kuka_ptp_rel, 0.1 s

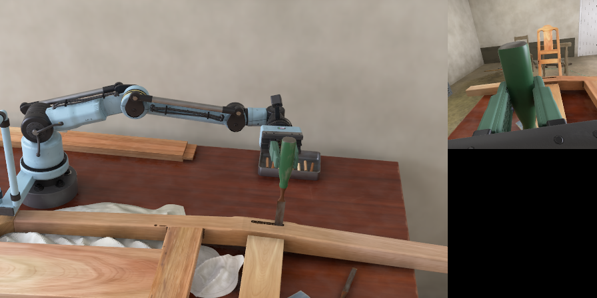R joints -8 76 99 -92 88 -93, 621 -133 1043, 17 -98 4, -98 -17 6, 30. Camera 628 -1559 1947, -9 85 -53, 99 12 2

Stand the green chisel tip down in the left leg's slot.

PTP_REL {A1 0.02, A2 -0.03, A3 -0.06, A4 0.10, A5 -0.01, A6 -0.06}
GRIP(28.0)
